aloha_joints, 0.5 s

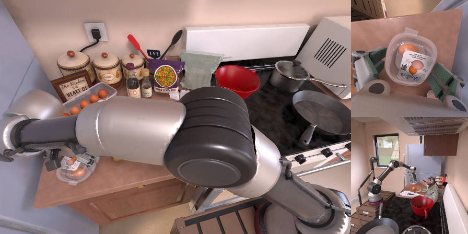R joints -66 47 66 0 66 89, 608 535 38, 0 1 -100, 39 92 1, 107. Camera 291 320 584, 61 -22 -76, -25 -96 7
[-1.154, 0.820, 1.153, 0.000, 1.160, 1.550, 0.96]

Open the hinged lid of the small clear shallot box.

[-1.154, 0.831, 1.161, 0.000, 1.141, 1.550, 0.95]
